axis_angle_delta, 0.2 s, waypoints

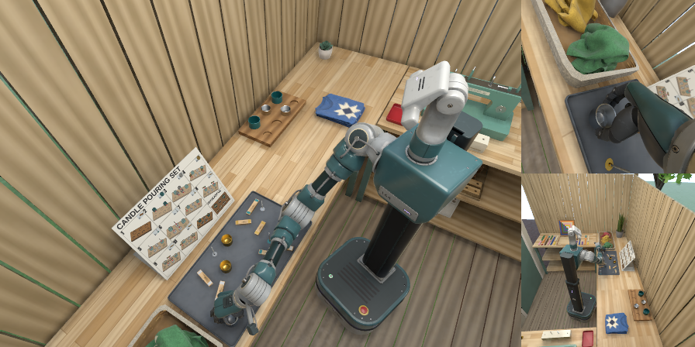R 674 -124 40, 0 1 -100, 84 -54 -1, 48, tips 15 12 125, 24 74 126, 6 76 126, -10 40 66, -21 39 59. Base. Camera 707 204 1187, -34 -51 -79, -78 62 -6

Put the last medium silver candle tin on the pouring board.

position: 0.1 0.0 2.0; gripper: 3.1; thumb: 0.0 1.0 -0.1; index: -0.1 -0.2 -0.1; middle: 0.0 -0.5 -0.2; ring: 0.0 0.0 -0.2; little: 0.0 0.0 -0.1
